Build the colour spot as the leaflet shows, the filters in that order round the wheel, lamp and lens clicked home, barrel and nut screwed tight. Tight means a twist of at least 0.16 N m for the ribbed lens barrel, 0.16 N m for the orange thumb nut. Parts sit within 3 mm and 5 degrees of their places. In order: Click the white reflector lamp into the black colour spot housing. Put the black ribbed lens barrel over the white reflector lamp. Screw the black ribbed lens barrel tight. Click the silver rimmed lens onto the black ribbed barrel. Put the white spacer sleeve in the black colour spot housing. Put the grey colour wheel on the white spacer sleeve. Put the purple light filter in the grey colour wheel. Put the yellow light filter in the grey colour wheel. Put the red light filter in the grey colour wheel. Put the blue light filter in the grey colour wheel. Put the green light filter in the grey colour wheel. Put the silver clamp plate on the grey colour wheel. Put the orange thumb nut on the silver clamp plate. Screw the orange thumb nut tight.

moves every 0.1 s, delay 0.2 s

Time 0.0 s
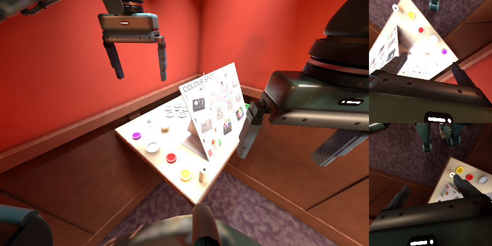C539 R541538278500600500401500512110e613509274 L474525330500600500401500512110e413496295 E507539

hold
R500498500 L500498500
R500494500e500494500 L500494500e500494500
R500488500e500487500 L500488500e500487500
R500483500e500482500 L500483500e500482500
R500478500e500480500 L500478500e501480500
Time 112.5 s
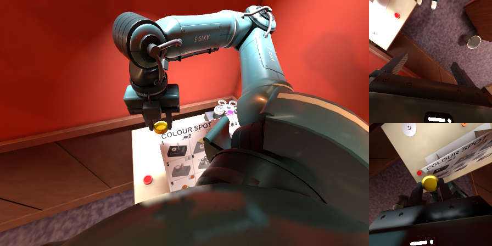C544 R487560311499599513600501504041e546509347 L399523260500600500436500423110e396494190 E450544

R533509546501516499500
R533508546501516499500
R533508545501515499500
R533509545500515499500
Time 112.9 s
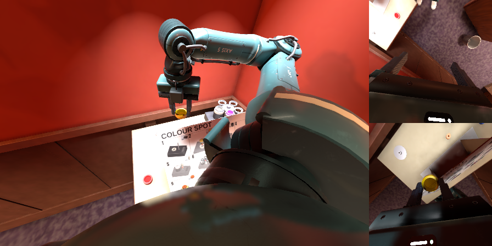C544 R501563331502599513598500481041e568523343 L399523260500600500436500423110e396494190 E450544

R533509546500516499500
R534508546501515499500
R534508545501515499500
R534508545501515499500e512512488
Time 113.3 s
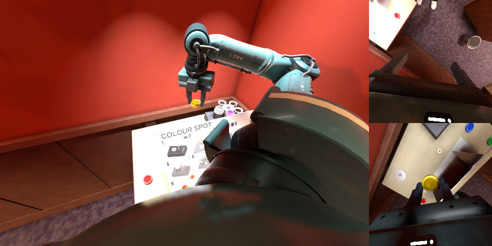C544 R515567351505599512591500459041e582533336 L399523260500600500436500423110e396494190 E450544

R534509545501514499500e508511492
R533509545501513499500
R533509546501513499500
R534509546501513499500
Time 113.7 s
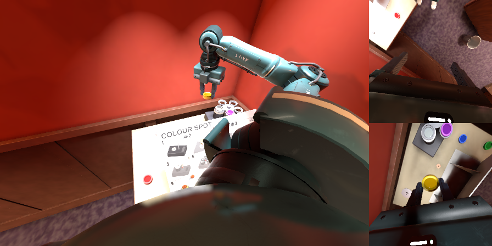C544 R529569370508599511581500441041e588538331 L399522260500600500436500423110e396494190 E450544

R534509545501512500500
R533510545501511499500
R533512545501511499500
R533515544500511499500
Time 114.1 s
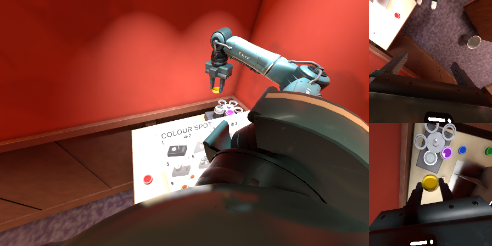C544 R543573390509599509568500427041e588538331 L399522260500600500436500423110e396494190 E450544

R531520541500510499500
R522534528501508499500
R513546514502507499500
R509545506501506499500
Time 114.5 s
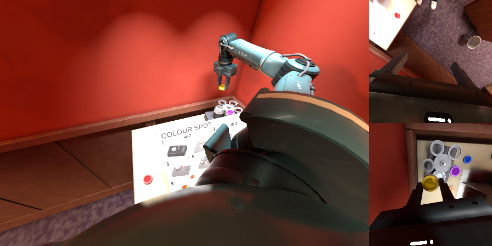C544 R556581408511599507556500417041e582534336 L399522260500600500436500423110e396494190 E450544

R506537502500504500500
R503521501
R502507500
hold
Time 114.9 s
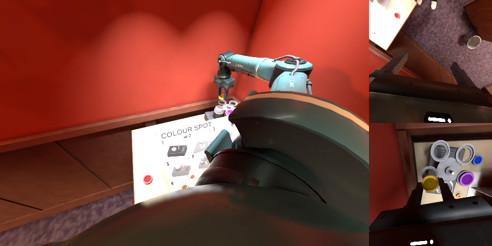C544 R559598410512599506549500413041e580535337 L399522260500600500436500423110e396494190 E450544

hold
R505507503
R508513505500500499500
R506513504
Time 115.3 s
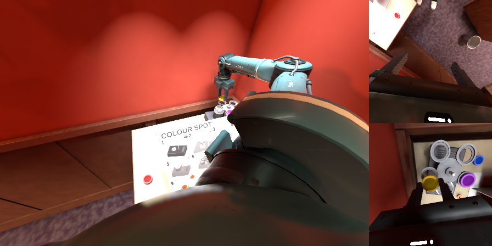C544 R559599411511599507549500413041e580535337 L399522260500600500436500423110e396494190 E450544

R503510502
R502509500
R500509500
hold
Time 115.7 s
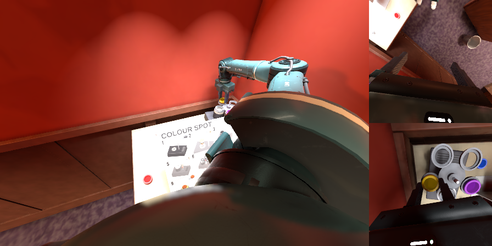C544 R562605412513599507549500413041e579535338 L399522260500600500436500423110e396494190 E450544

R500502500
hold
hold
R500500500500500500514
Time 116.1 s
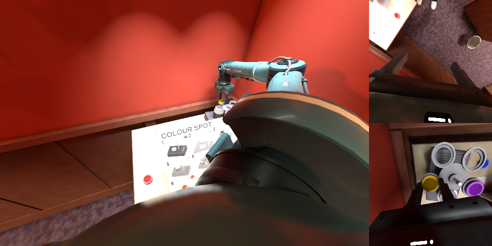C544 R561607412512599507549500413041e578535339 L399522260500600500436500423110e396494190 E450544

R500500500500500500511
hold
hold
R500497500
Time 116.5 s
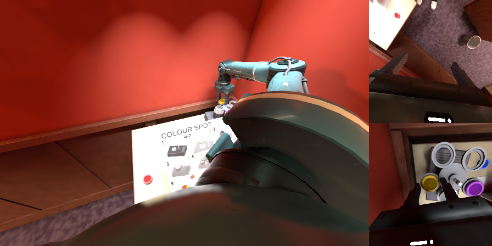C544 R561607412512599507549500413052e578535339 L399522260500600500436500423110e396494190 E450544

R498484499500496500500
R495470498501490499507
R489467493501482498500
R481472487501474498500
R471488478502468498500
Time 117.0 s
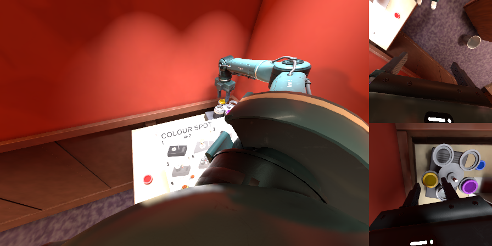C544 R560600411512599509555500417057e580535337 L399522260500600500436500423110e396494190 E450544

R463504471502464498500
R460510468503461498500
R460511468503460499500e511506488
R461511469503459500500
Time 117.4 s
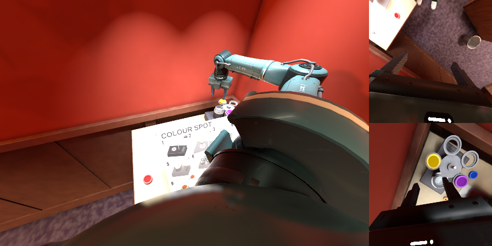C544 R549594402510598518587500451059e587536332 L399522260500600500436500423110e396494190 E450544

R462510471503459501500
R463510471503459501500
R464510471503458502500
R464509471502458502500e503503496
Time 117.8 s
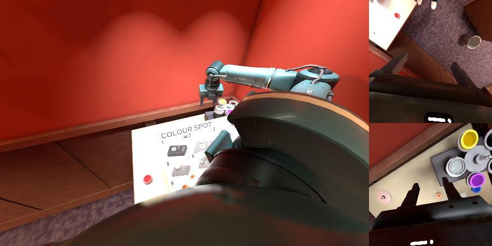C544 R531598389497596527599500511059e592538327 L399522260500600500436500423110e396494190 E450544

R465509471502459503500
R465508471502459504500
R466509470501459504500
R467509470501459504500
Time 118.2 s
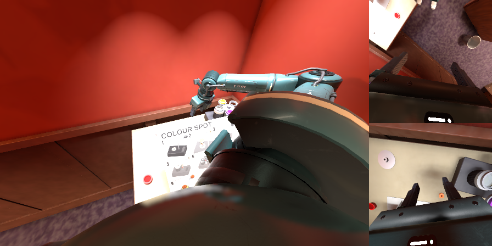C544 R515602376478594524573500568059e593539326 L399522260500600500436500424110e396494190 E450544

R467508469501458505500
R467508469500458505500
R468509468499459505500
R468509467498459505500
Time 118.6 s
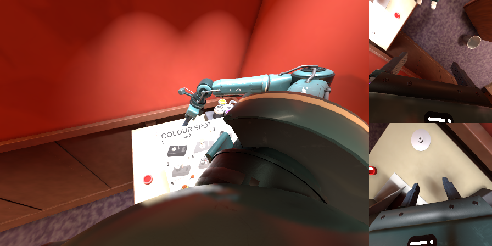C544 R501605362461592508519500598059e589537330 L399522260500600500436500423110e396494190 E450544

R469508467498458504500
R469508466497458504500e459495526 Le500500500
R469509465496458504500
R467508465496459504500
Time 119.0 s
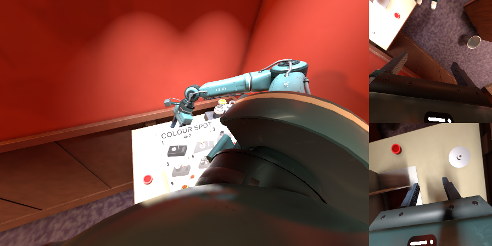C544 R486609348459589481457500590059e577536339 L399522260500600500436500423110e396494190 E450544

R467510463496459503500
R466510463496460502500
R467512463496462502500
R472517462496466501500
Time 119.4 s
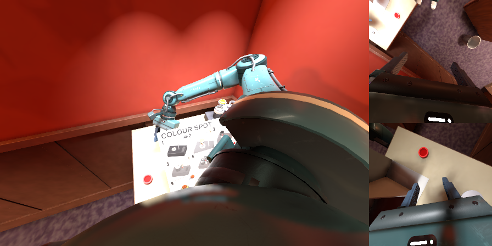C544 R472613332476586454412501548059e553536349 L399522260500600500436500423110e396494190 E450544

R478523463496471501500e443515496
R489526469497478501500
R498525477499486500500
R501515488499494500500
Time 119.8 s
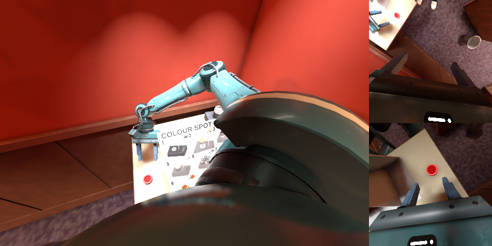C544 R459620316502582443400500497059e525542351 L399522260500600500436500423110e396494190 E450544

hold
R500500501500500501500
hold
hold
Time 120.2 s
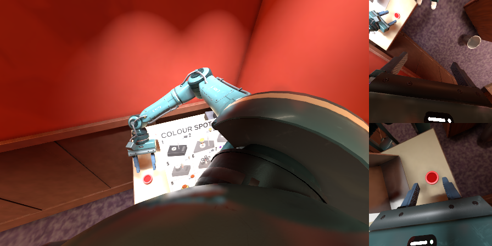C544 R459627309510581443401500484059e518546349 L399522260500600500436500423110e396494190 E450544

R499507494
R499514489
R500515488
R500513490
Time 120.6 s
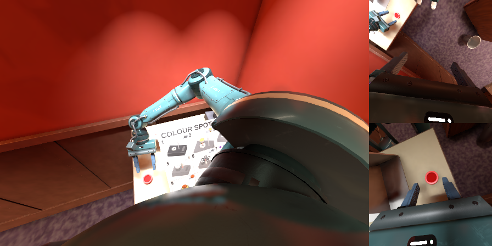C544 R459628309509582443401500484059e518547349 L399522260500600500436500423110e396494190 E450544

R502513491
R502512492
R501507494
R500502498
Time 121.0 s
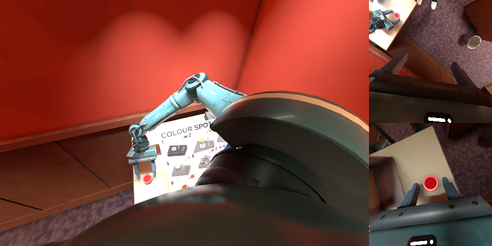C544 R459635304509582443401500484059e516550347 L399522260500600500436500423110e396494190 E450544

hold
hold
R501500501
R501500502500500500460
R500500501500500500460
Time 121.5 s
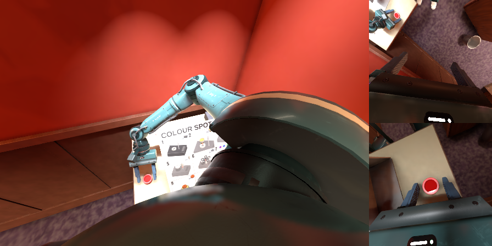C544 R459637302509582443401500484059e515551347 L399522260500600500436500423110e396494190 E450544

R500500500500500500460
R500500500500500500460
R500500500500500500460
R500500500500500500490
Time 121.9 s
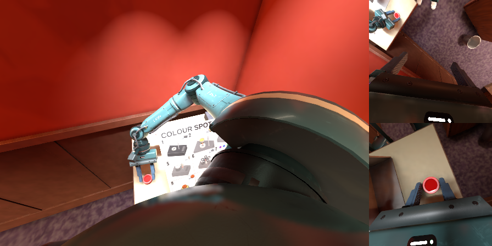C544 R459637303509582443401500484045e516551347 L399522260500600500436500423110e396494190 E450544

R500498501500501500490
R498487509501503500490
R496475518501507500500
R499466524500514500500e523479508
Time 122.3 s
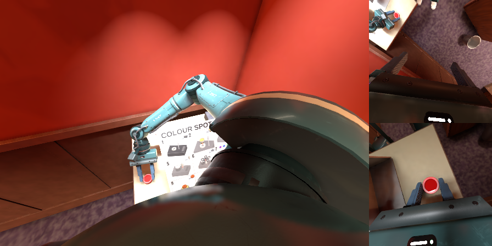C544 R459636303509582443401500484041e516551347 L399522260500600500436500423110e396494190 E450544

R505462526500521499500e537474509
R516465529500527500500
R525470530500530500500
R529472531500532500500
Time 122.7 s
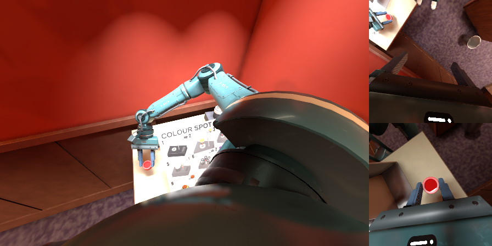C544 R460621314494582443401500510041e527543351 L399522260500600500436500423110e396494190 E450544

R529472531500534499500
R529472532500536499500
R529472534501538500500
R529472535501539500500
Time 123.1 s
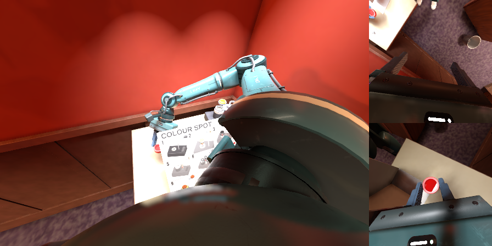C544 R473608328467582453418500558041e557536349 L399522260500600500436500423110e396494190 E450544

R530472535500541500500
R530473534500542499500
R530474534500542499500e537511463
R530474535501542500500
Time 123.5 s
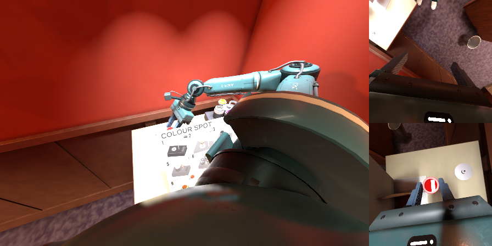C544 R486596343446582481467500594041e584536334 L399522260500600500436500423110e396494190 E450544

R531474535501542500500
R532474534500542499500
R533474533500542500500e510504484
R534474533501542500500e506505490
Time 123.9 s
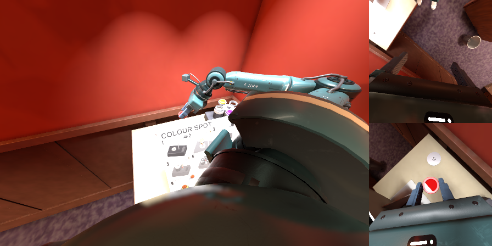C544 R500584358445582516529500596041e598540319 L399522260500600500436500423110e396494190 E450544

R535474532501542500500e502502497
R535474532501542500500e497499505
R536474532501542499500e492498513
R537472532501542499500
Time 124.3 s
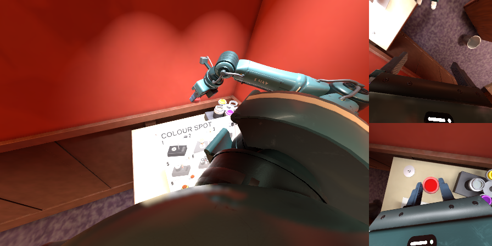C544 R516573372465582546580501560041e601542314 L399522260500600500436500423110e396494190 E450544

R539473531500542500500
R540477531500541500500
R539485529500540499500
R529511520500538499500
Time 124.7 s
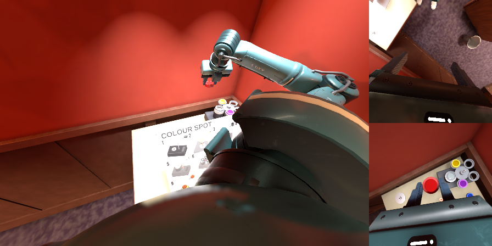C544 R533561386499582557600501500041e598540320 L399522260500600500436500423110e396494190 E450544

R518537510501536499500
R510551503501533499500
R506553499500531500500
R508553500500528500500
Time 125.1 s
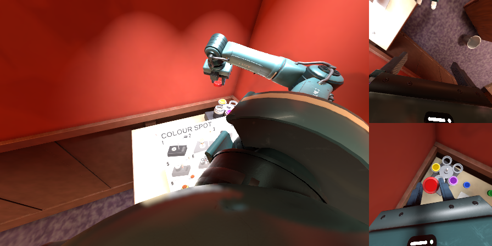C544 R545569394531582549584500446041e592536327 L399522260500600500436500423110e396494190 E450544

R512550502500524500500
R515542504500518501500
R515531505500512501500
R509517504501506500500
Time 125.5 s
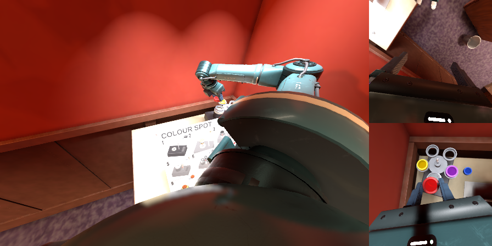C544 R549592394548582532556500417041e585535334 L399522260500600500436500423110e396494190 E450544

hold
hold
hold
R506506501
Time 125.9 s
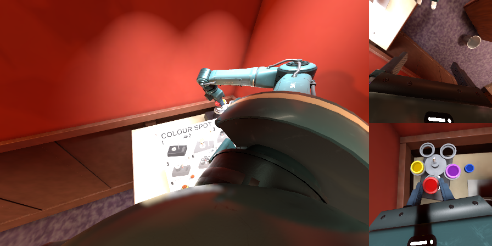C544 R552598396550582529549500413041e583536336 L399522260500600500436500423110e396494190 E450544

R510513503499500500500
R508514502
R503511501
R501509500
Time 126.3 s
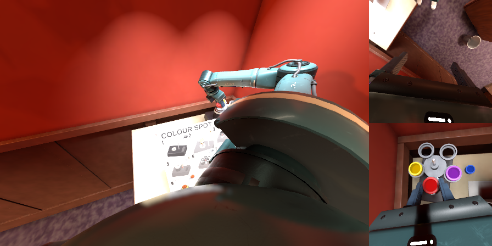C544 R555602397550582528549500413041e583536335 L399522260500600500436500423110e396494190 E450544

R500508500
R500506500
R500502500
hold
